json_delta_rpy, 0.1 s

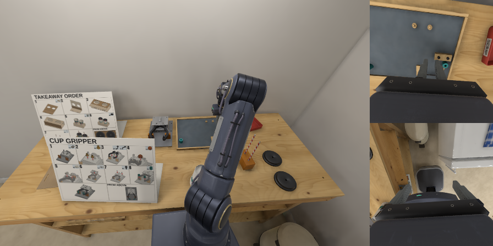R 374 -49 254, 0 0 -100, 0 -100 0, 110. L 253 665 90, 0 0 -100, 100 -3 0, 18. Base. Head 84 45. Camera -19 83 687, 7 70 -71, 99 -11 0

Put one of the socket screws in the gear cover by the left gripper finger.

{"left": {"position": {"x": 6.7, "y": -0.2, "z": -10.5}}}
